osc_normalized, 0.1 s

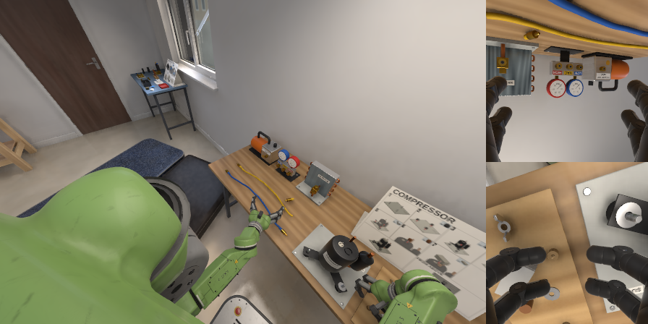R 434 -267 54, 1 2 -100, 50 87 2, 36, tips 18 -26 131, 18 26 130, -18 26 131, -18 -25 130. L 503 215 123, 93 17 -31, -18 98 -1, 126, tips 18 71 147, 18 -71 147, -18 -71 147, -18 71 146. Base. Camera 97 50 822, 57 44 -69, 61 -79 0

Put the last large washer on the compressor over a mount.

[0.036, -0.044, -0.011, 0.010, 0.001, -0.270, 0.43, 0.000, 0.000, 0.000, 0.000, 0.000, 0.000, 0.000, 0.000, 0.000, 0.000, 0.000, 0.000, 0.000, -0.002, 0.000, 0.000, 0.000, 0.000, -0.99, 0.000, 0.000, 0.000, 0.000, 0.000, 0.000, 0.000, 0.000, 0.000, 0.000, 0.000, 0.000, 0.000, 0.000, 0.000]
